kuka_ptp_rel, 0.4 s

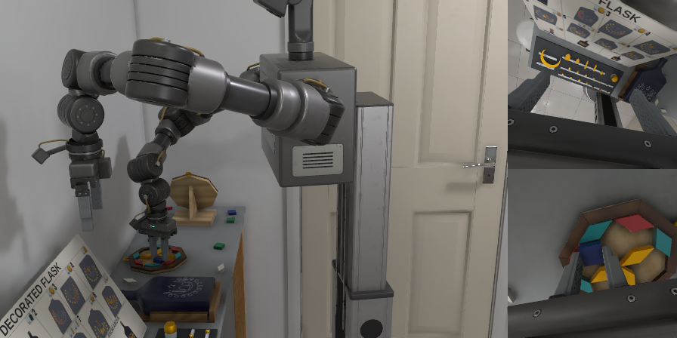R joints 67 33 -105 95 -63 -21 90, 451 -246 42, 1 0 -100, 85 -52 0, 28. L joints 115 37 -108 100 -84 19 151, 531 291 395, 0 0 -100, 0 -100 0, 110. Torso joints 932. Base. Camera 309 1408 814, -9 -95 -29, -99 10 -3

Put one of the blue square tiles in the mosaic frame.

R: PTP_REL {A1 -0.54, A2 -0.29, A3 -0.08, A4 -0.83, A5 0.57, A6 -0.15, A7 -0.61}
R: GRIP(23.6)
